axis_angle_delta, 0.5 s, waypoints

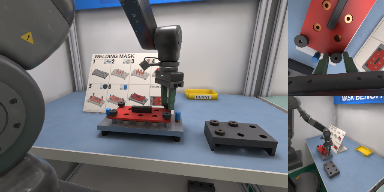R 500 -148 84, 0 0 -100, 77 63 0, 35. Base. Camera -9 -212 265, 92 28 -28, 28 -96 -2

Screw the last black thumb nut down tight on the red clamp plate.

position: 0.0 0.0 0.0; rotation: 0.01 -0.01 1.00 15.7; gripper: 0.0
base: 0.0 0.0 0.0
